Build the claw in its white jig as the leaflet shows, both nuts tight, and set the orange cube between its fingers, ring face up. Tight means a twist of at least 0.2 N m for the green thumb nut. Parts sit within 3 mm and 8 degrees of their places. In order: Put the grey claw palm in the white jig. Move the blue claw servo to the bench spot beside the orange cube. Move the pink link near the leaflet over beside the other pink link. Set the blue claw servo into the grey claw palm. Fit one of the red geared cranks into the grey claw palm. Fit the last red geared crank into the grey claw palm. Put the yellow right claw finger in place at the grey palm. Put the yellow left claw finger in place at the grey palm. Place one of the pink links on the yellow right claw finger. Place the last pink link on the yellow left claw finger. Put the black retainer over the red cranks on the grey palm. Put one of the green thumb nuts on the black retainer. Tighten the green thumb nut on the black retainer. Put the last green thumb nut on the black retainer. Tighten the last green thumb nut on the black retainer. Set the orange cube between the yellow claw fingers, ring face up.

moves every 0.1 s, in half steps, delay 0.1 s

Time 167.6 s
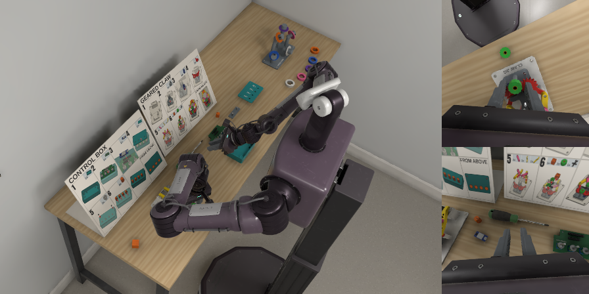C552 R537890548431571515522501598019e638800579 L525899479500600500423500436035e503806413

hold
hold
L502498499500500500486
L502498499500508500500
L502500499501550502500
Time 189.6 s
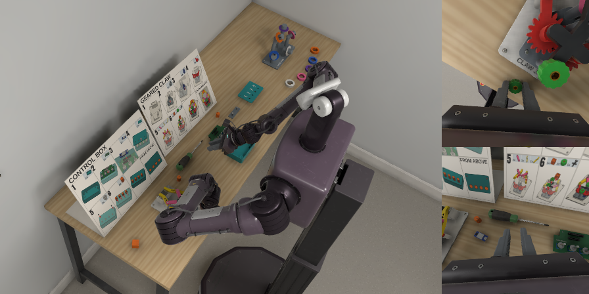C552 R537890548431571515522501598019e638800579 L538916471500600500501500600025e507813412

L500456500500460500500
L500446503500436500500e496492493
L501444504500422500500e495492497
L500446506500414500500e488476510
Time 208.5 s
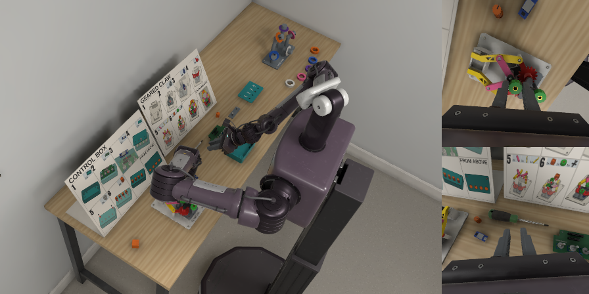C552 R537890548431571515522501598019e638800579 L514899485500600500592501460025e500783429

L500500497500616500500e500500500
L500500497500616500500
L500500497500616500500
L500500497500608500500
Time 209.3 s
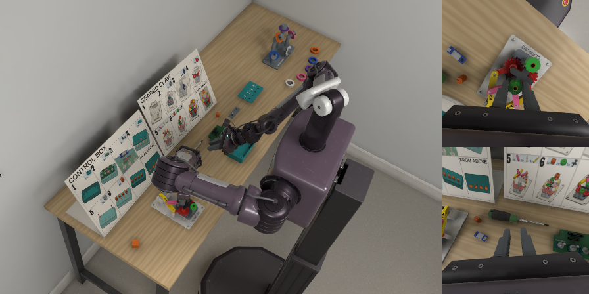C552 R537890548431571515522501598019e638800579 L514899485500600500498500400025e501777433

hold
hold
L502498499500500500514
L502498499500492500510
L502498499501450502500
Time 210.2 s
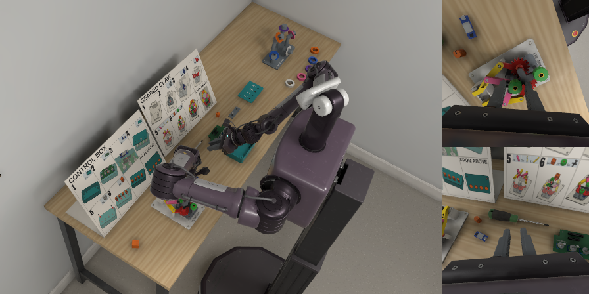C552 R537890548431571515522501598019e638800579 L514899485501600500563500422035e500785427

L503498497500384500500
L500498497500384500500
L500498497500384500500
L500498497500384500500
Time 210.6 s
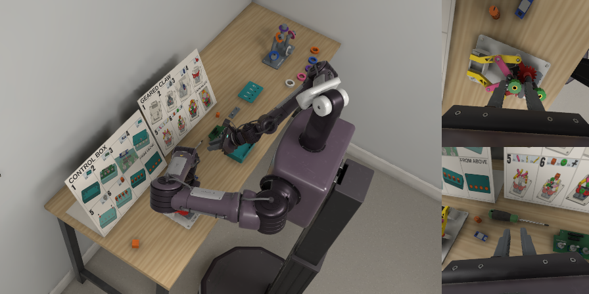C552 R537890548431571515522501598019e638800579 L514899485500600500599500488035e500791423

L502498499500384500500e505528491
L502500499500384500500
L503500497500384500500
L502500496500386500500
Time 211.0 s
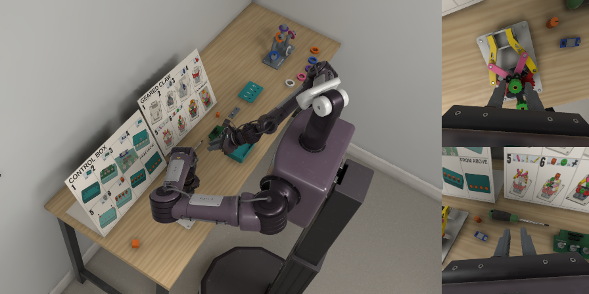C552 R537890548431571515522501598019e638800579 L514899485500600501563499577035e501799419

L500498497500386500500
L500498497500384500500
L500500497500384500500e509522495
L502500499500384500500e503506503
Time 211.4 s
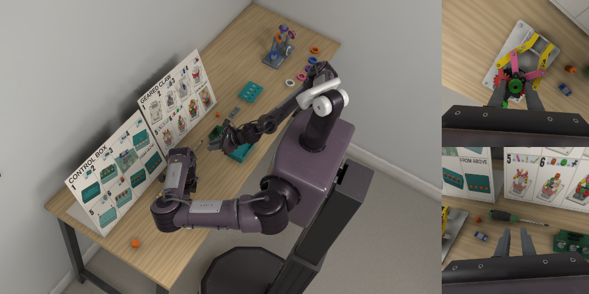C552 R537890548431571515522501598019e638800579 L514899485500600501481499598035e503805416

L502498499499384498500e501500504
L502498499499384498500e500498503
L502500496500384500500e501502502
L500498497500384500500e501502502
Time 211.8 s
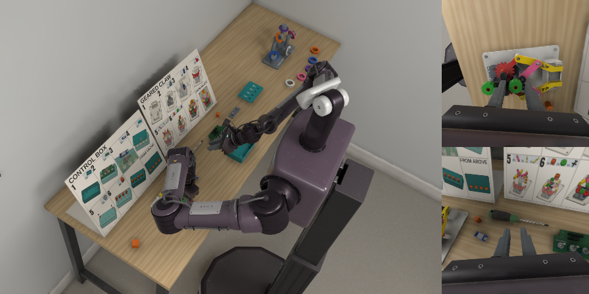C552 R537890548431571515522501598019e638800579 L514899485500600500417500557035e503805416

L502498499500384500500e500498506
L502498499500384500500e500500503
L502498499500384500500e500500503
L500500497500384500500e501502502
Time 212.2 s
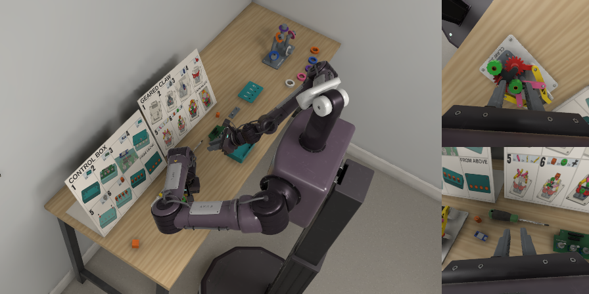C552 R537890548431571515522501598019e638800579 L514899485500600500404500472035e503806416

L500500497500392500500
L502498496502432499500
hold
L500498497500498500500
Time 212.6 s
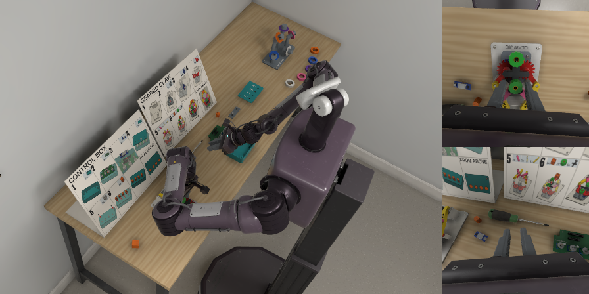C552 R537890548431571515522501598019e638800579 L514899485500600501448501414035e504808415

L502500499
L502500499500500500500
L500500497500500500486
hold
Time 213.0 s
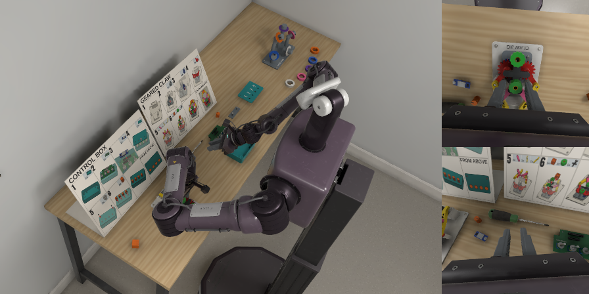C552 R537890548431571515522501598019e638800579 L514899485500600500448500414035e504808416

L502498496500510500500
L503498497501550502500
L502498499501592502500e490476513
L502498499500610500500
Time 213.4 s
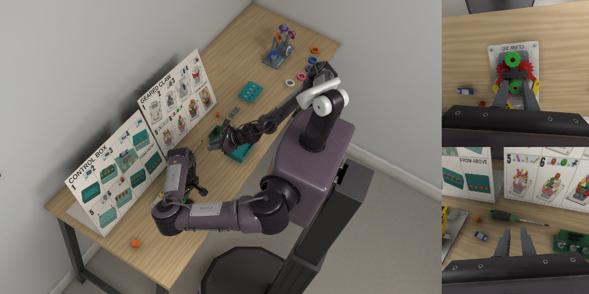C552 R537890548431571515522501598019e638800579 L514899485500600500428500431025e504807416

L502498499500614500500
L502498499500616500500e491470518
L502498499500618500500
L502498499501616502500
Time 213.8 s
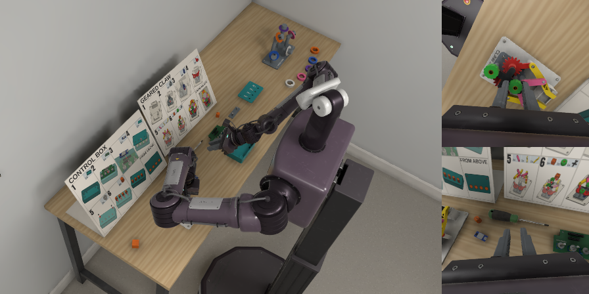C552 R537890548431571515522501598019e638800579 L514899485500600500401500511025e502800419

L502498499501616502500e493468514
L502500499500616500500
L502500499500616500500e496466524
L503500497500616500500
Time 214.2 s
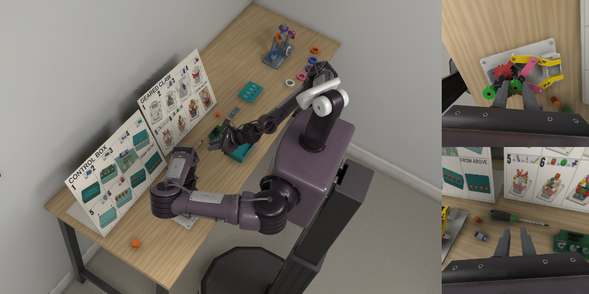C552 R537890548431571515522501598019e638800579 L513899485500600500446500584025e500794422

L503500497500616500500
L503500497502616499500e500466521
L503500497502616499500
L503498497500616500500e502482514
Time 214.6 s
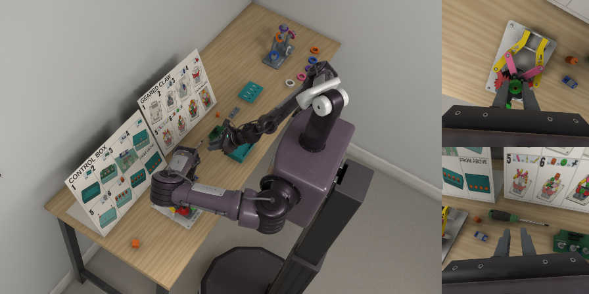C552 R537890548431571515522501598019e638800579 L513899485500600500541500591025e500784428

L503498497501616502500e501498504
L503500497500616500500e501498504
L502500496502614499500e500498500
L502500496500616500500e500502500
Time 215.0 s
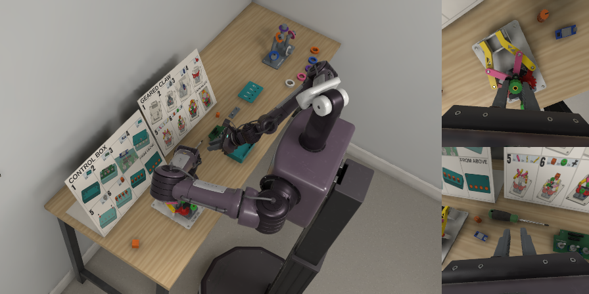C552 R537890548431571515522501598019e638800579 L514899485500600500593500536025e500783429

L502500496500616500500e500506500
L502500496500616500500e501502504
L502500496500616500500e501504502
L500500497500616500500e501506502
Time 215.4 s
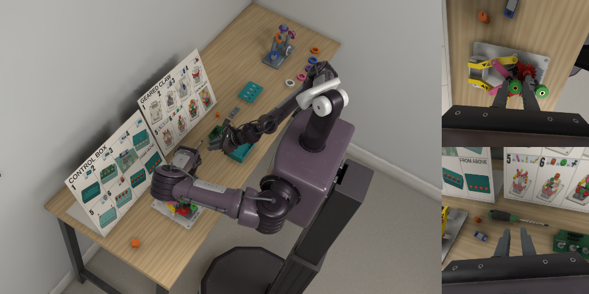C552 R537890548431571515522501598019e638800579 L514899485499600500587501450025e500783429

L500500497500616500500
L500500497500616500500e504478520
L500500497500608500500
L500500497500566500500
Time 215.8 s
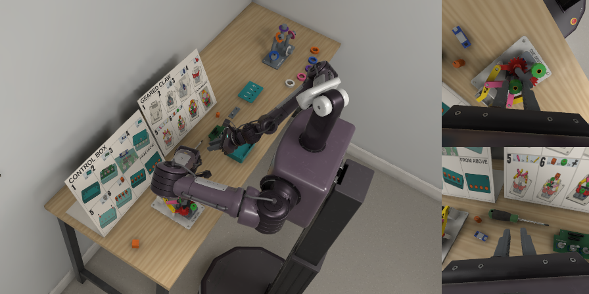C552 R537890548431571515522501598019e638800579 L514899485500600500517500402025e500780431

L500500497500524500500
hold
hold
L502500499500498500515
L502500499500490500510
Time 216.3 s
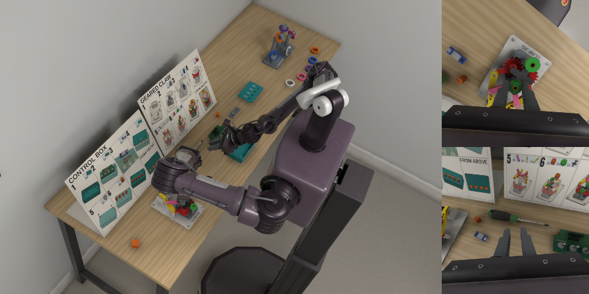C552 R537890548431571515522501598019e638800579 L514899485500600500498500400025e501778433

L502500499500450500500
L500500497500408500500
L500498497500390500500
L500498497500386500500
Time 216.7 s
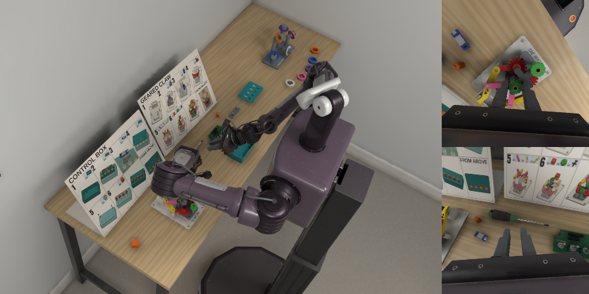C552 R537890548431571515522501598019e638800579 L514899485500600500544500410035e500783429

L500498497501386502500
L502498499501386502500
L502498499500386500500
L500498497500384500500
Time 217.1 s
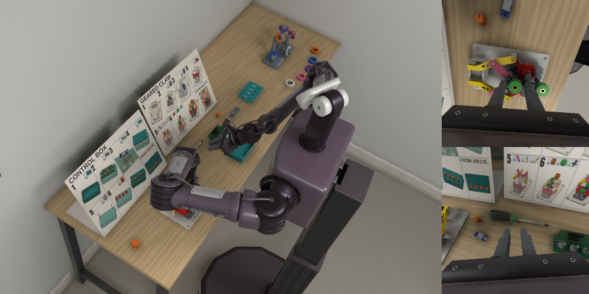C552 R537890548431571515522501598019e638800579 L514899485500600500594500465035e500789424

L500500497500386500500
L502500499500386500500
L500498497500386500500
L500498497501386502500e507524489
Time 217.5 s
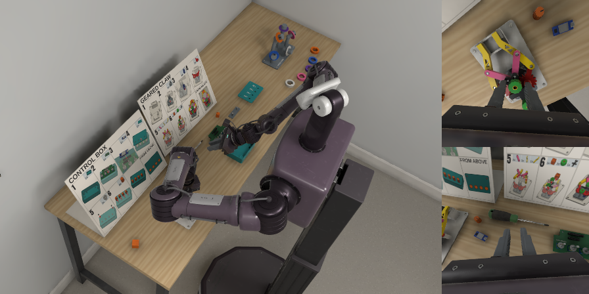C552 R537890548431571515522501598019e638800579 L514899485500600500587500550035e501797420

L503500497501386502500
L503500497500386500500
L500500497500384500500
L500498497500384500500e507520496
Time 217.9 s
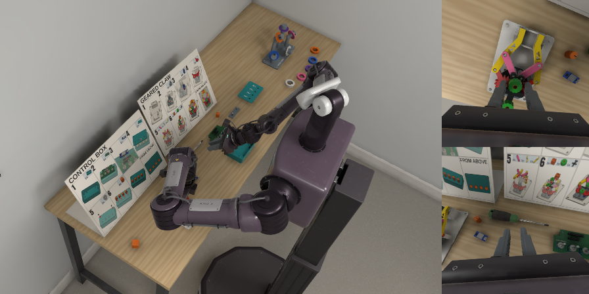C552 R537890548431571515522501598019e638800579 L514899485500600500518500598035e502803417

L502498499500386500500e501504502
L502498499500386500500e498496504
L502498499500386500500e500500503
L503500497500386500500e501500502
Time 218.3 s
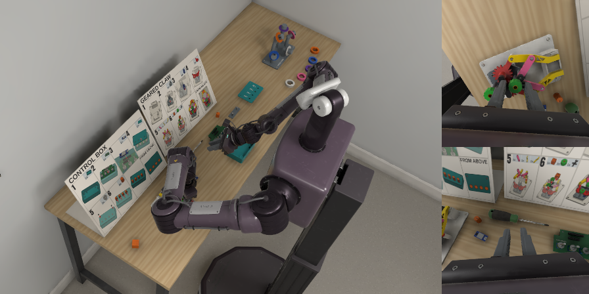C552 R537890548431571515522501598019e638800579 L514899485500600500428500569035e503805417

L502500496500386500500e501502502
L500498497500394500500e498496504
L500498497500434500500
Le498494504
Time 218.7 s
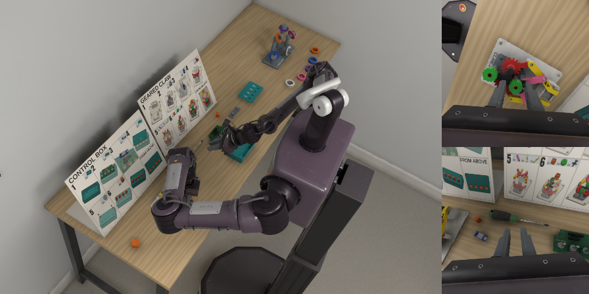C552 R537890548431571515522501598019e638800579 L514899485500600500400500502035e503805417

hold
hold
L502500499500500500465
L502500499500508500500
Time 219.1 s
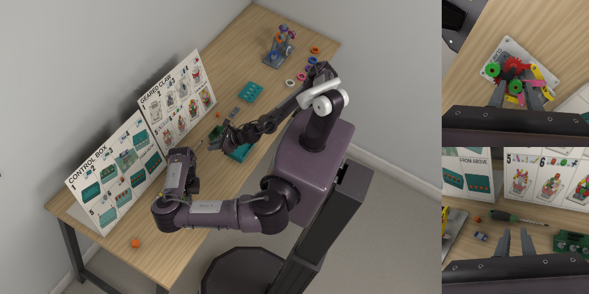C552 R537890548431571515522501598019e638800579 L514899485500600500400500493035e503804417

L500498497502546499500
L500498497503584500500
L500500497501602502500e492472512
L500500497500606500500
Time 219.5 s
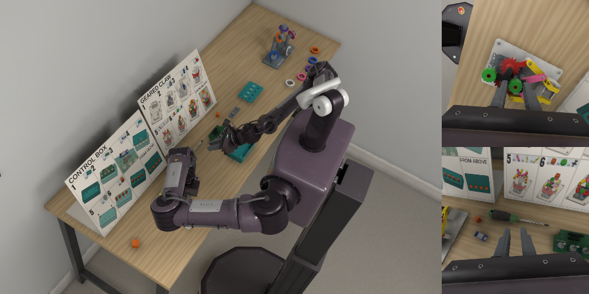C552 R537890548431571515522501598019e638800579 L514899485500600501403500526025e502803417

L500500497500606500500
L500500497501606502500
L500500497501606502500e494468521
L500500497501606502500
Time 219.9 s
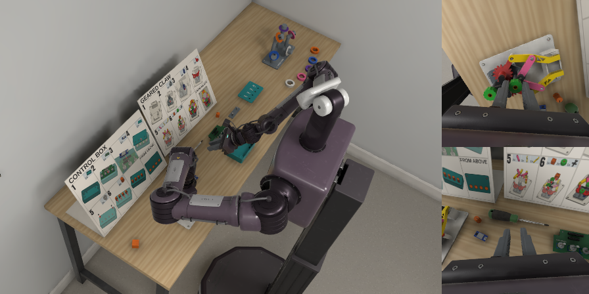C552 R537890548431571515522501598019e638800579 L514899485501600500461500592024e500794421

L502500499501606502500
L502500499501604502500
L502500499501590502500
L502500499501576502500
